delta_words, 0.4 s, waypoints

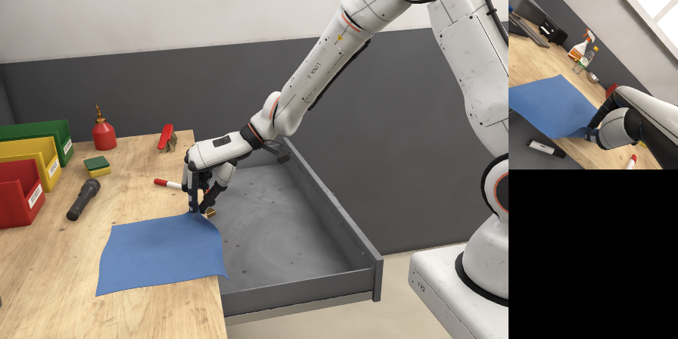R -158 464 858, -35 93 4, -91 -33 -26, 0, tips 21 57 178, 23 77 179, 9 64 92, -14 59 82, -31 59 74. Camera 669, -2 40 91, 100 6 0

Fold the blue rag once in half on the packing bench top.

R left 60 up 22 near 49 tipaway 6 tipright 9t501510497i502488497m500500500r500500500l500500500
